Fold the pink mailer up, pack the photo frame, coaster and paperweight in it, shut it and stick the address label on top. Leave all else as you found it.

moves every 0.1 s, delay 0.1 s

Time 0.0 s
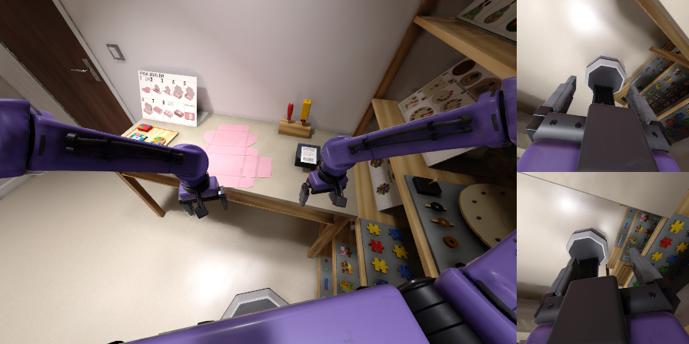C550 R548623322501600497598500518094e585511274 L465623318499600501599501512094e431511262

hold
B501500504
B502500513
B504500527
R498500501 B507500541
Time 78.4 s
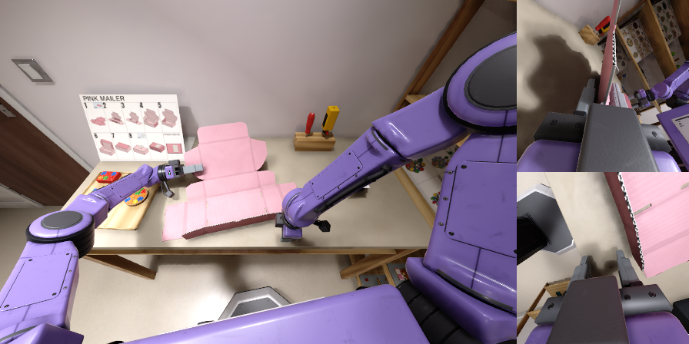C550 R525647304498599511501489599053e568520294 L446628366597502524519433429030e399591282

R506501501501486497500 L508499502500501499497
R505501502501487497500 L507499502500501499500
R504501502501489497500e505503502 L507499502
R502500502500493498500
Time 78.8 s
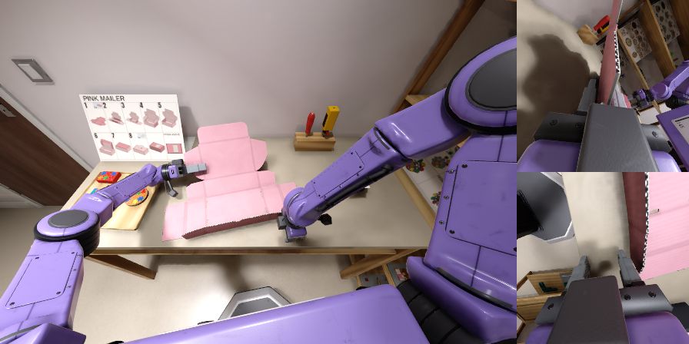C550 R528648305500599511483489598053e570521295 L448628367597501523517432428027e401592284

R501500501500497499505
L500500500
hold
R500500499500500500497
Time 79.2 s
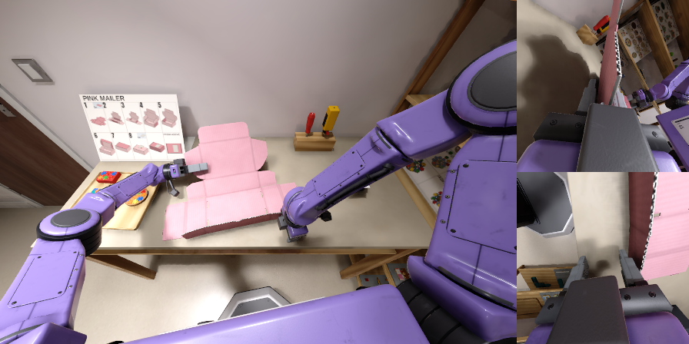C550 R528647305501599511478489597058e571521295 L449627368597501523517432428027e401592284

hold
hold
hold
L500500500500500500486
hold
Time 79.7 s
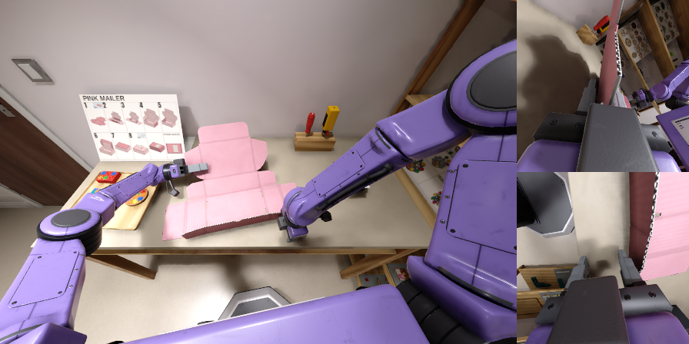C550 R528648305501599511478489597055e571521295 L449627368597501523517432429027e401592284

hold
hold
L500500500500500500488
hold
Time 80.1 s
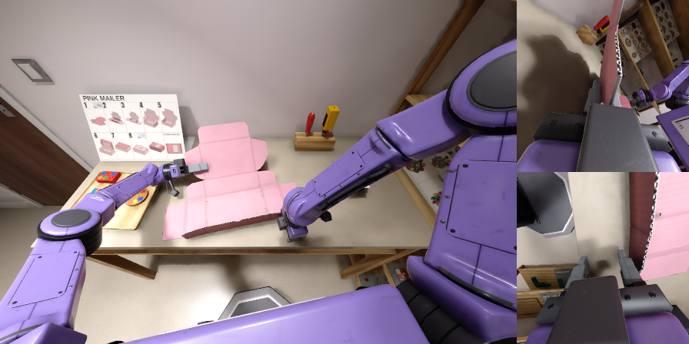C550 R528648305501599511478489597055e571521295 L449627368597501523517432429007e401592284

hold
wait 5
R499498505
R499497509
R502497512
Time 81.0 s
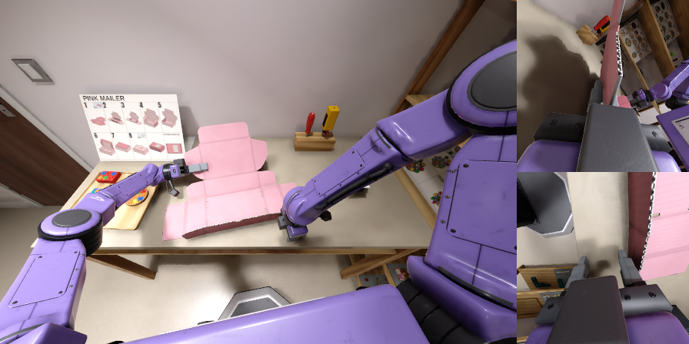C550 R528647306501599511478489597055e572521295 L449627368597501523517432428007e401592284

R505499512
R506499512
R504498513
R500497514
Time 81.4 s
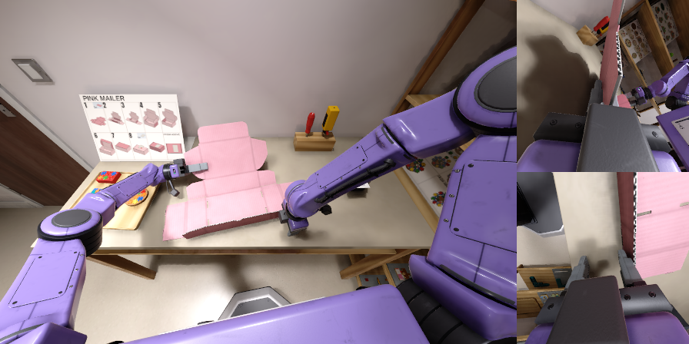C550 R529646311501599511478490597054e575523296 L449627368597500524517432429007e401592284

R497497514 L500500499
R493497514
R491497512
R488497510
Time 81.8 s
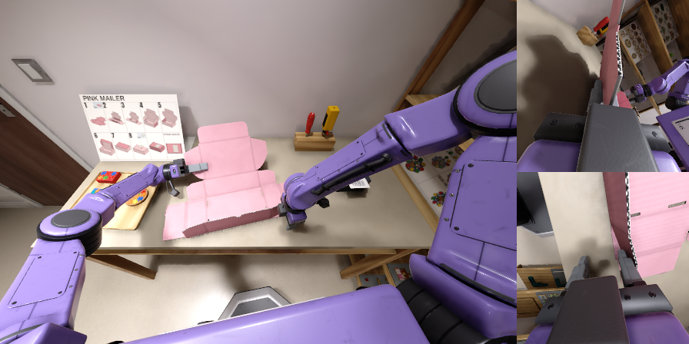C550 R528645316501599511478490597054e575524297 L449627368597500524517432428007e401592283

R487498509 L501500499500501500500
R485499508
R484499508500500501504 L501500500
R484499505
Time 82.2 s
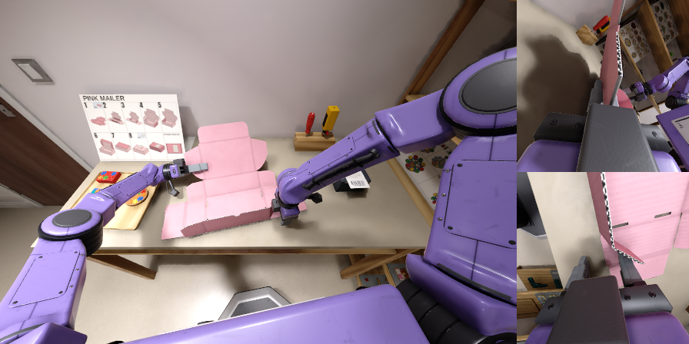C550 R523645319501599511479490597058e572525299 L449627368597500523517433428007e401592284

R483499503500500501505
R483500501e488503505
R482500501500500500494
R483501501
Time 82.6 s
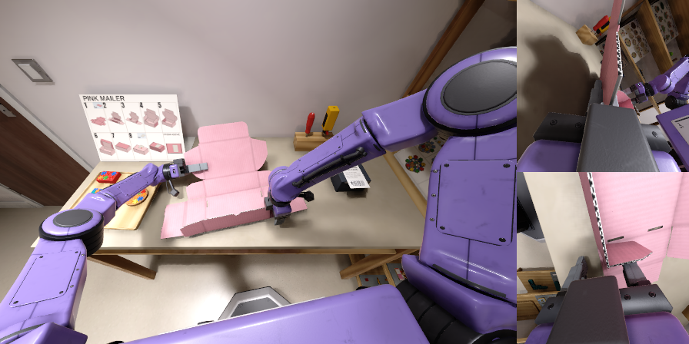C550 R517645320501599511479490597056e568526300 L449628368597500522517432428007e402592284

R483502502500500500491
R483502501
R483501498500499500490
R484500495e489502501
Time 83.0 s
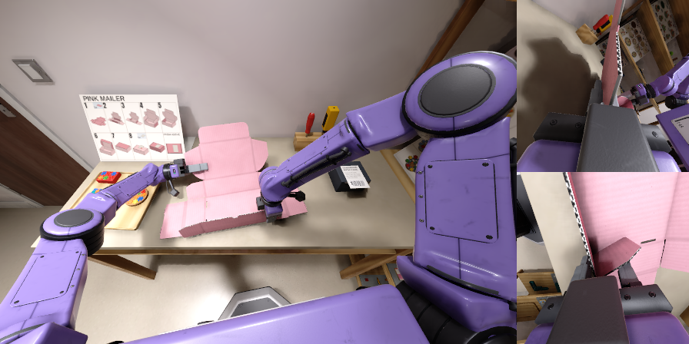C550 R510646320501599510479490597038e563527302 L449628368598501522517432428007e402592284

R485499493501500500507
R492499496
R501500501500500500511
R509500505500500501500
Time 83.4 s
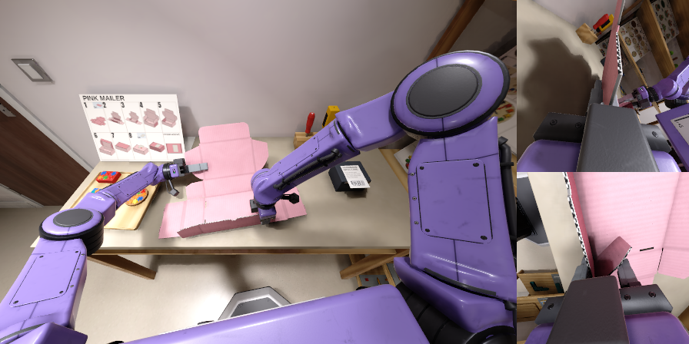C550 R507645318501599511478489597055e560527302 L449627368598501522517432428007e402592284

R514500506500500501507
R515499504
R515499502
R514499500
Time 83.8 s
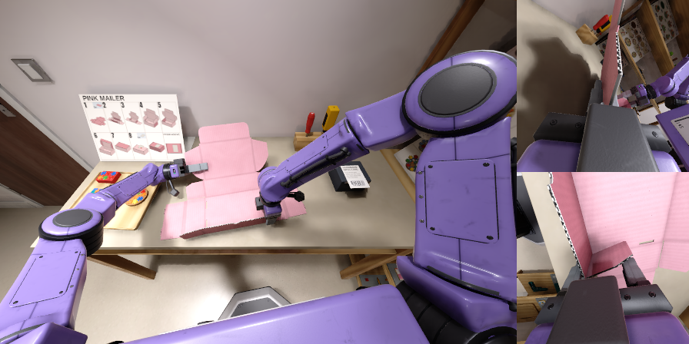C550 R512645320500599511479489597062e564527301 L449627367597500522517432428007e401592284

R514499499e512499499
R513499498
R514499498500500500506
R514499498
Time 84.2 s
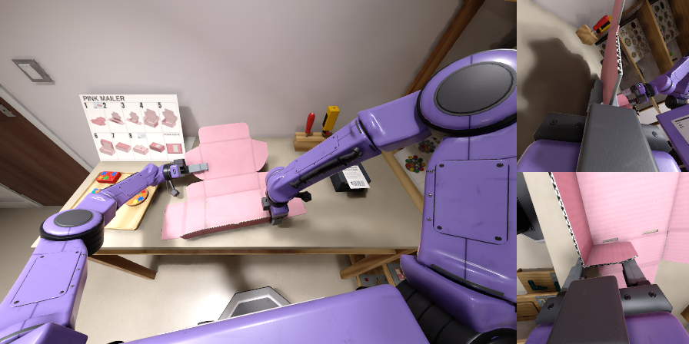C550 R517645320500599511479489597066e569526300 L449628368597500522517432428007e402592284

R513499498
R508499498500500499497
hold
hold
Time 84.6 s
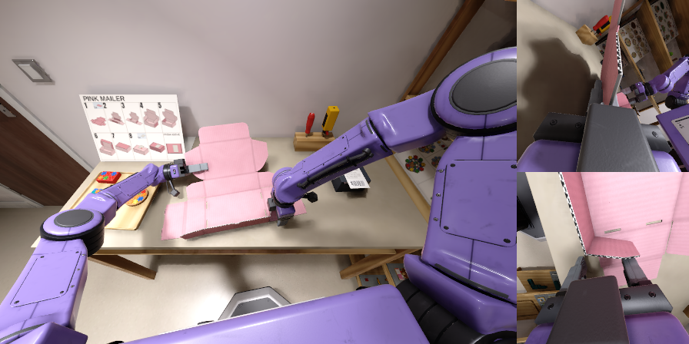C550 R521645319501599511478489597065e571525299 L449628368597500523517432428007e402592284

R500500500
hold
hold
hold
R503501499
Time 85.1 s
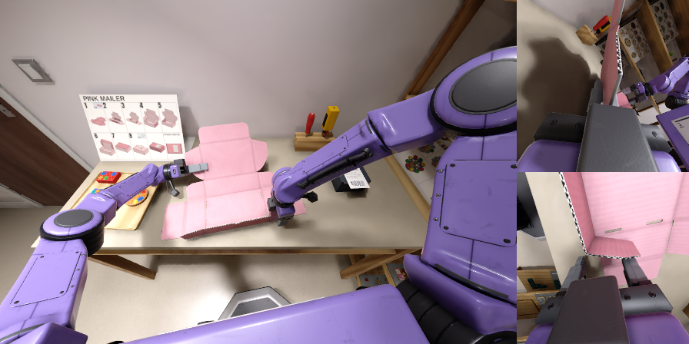C550 R521645319501599511478489597065e571525299 L449628368597500523517432428007e402592284

R507501498
R510501496
R512501495
R512501496
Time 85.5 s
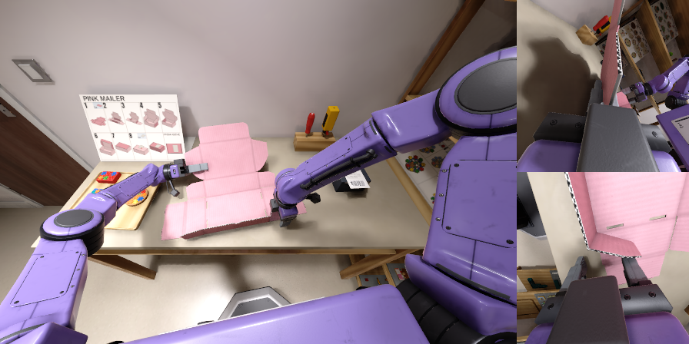C550 R524645318501599511478489597065e573525298 L449628368597500523517432428007e402592284

R511501497e511501497
hold
R503500499
hold
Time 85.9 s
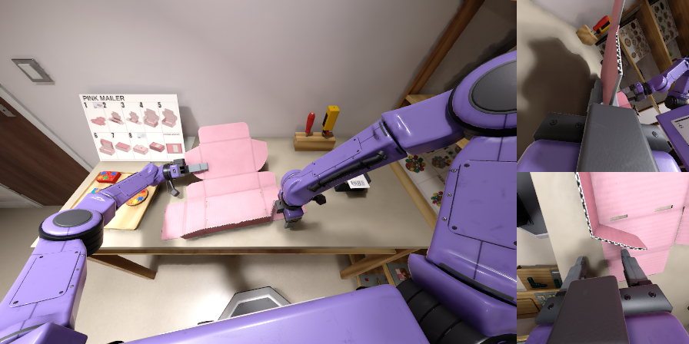C550 R527645317501599511478489597065e576525297 L449627368597500523517432428007e401592284

hold
hold
R495499501500500500490
R490498502
R485498504
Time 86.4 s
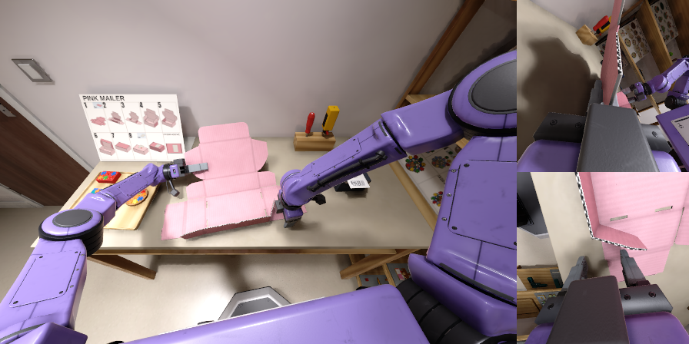C550 R525645317501599511478489597055e574525298 L449627368597500523517432428007e401592284

R483499506500500500508
R482500504
R481501502500500500503
R480501501
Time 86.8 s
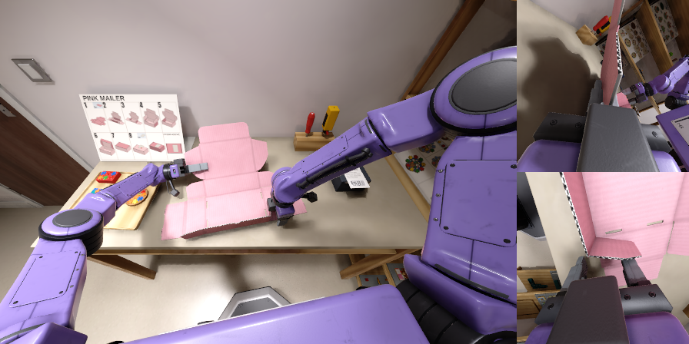C550 R519645319501599511478490597059e569525299 L449627368597500523517432428007e401592284

R479501502500500501490
R480501502
R481501501500500501489
R482501497500500500500
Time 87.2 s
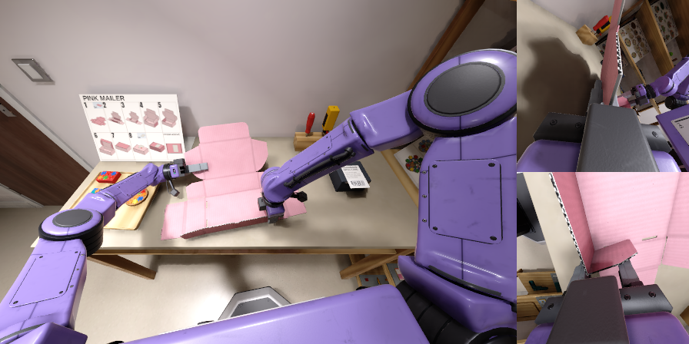C550 R511645320501599511479490597039e564527301 L449627368597500523517432428007e401592284

R483501493500500500488
R485500491e487500501
R487500491
R492500494
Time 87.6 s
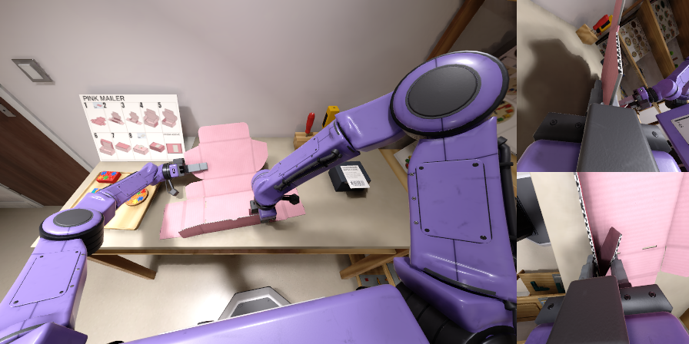C550 R506646317501599511479490597027e559527302 L449627368598501522517432428007e402592284

hold
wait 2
R500500500
hold
hold
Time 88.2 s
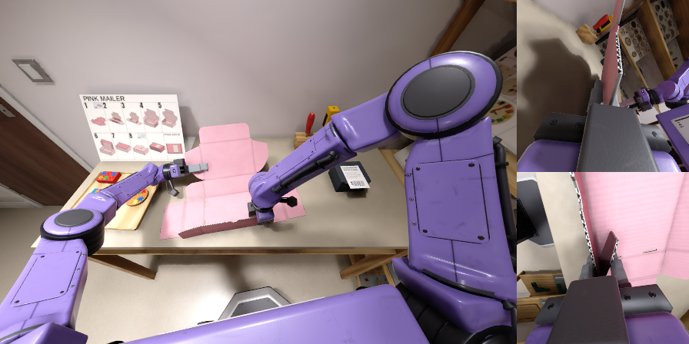C550 R505646316501599511479490597027e558527301 L449628368598501522517432428007e402592284

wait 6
R504499504500500500511
R508499508500500500521
R513499511
R515500511500500500504
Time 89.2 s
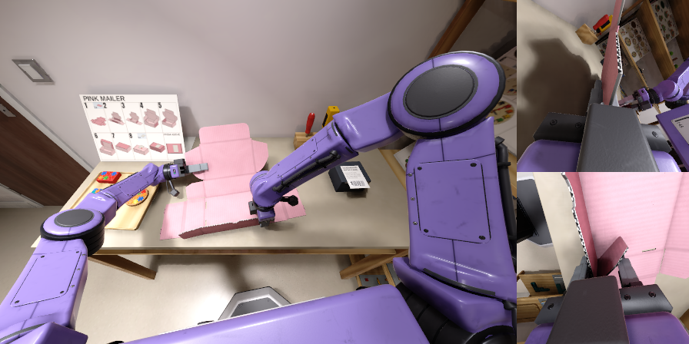C550 R507646318501599511479490597048e561527302 L449628368598501522517432428007e402592284

R516500509
R517499506500500500506
R519499501e517499497
R520499497
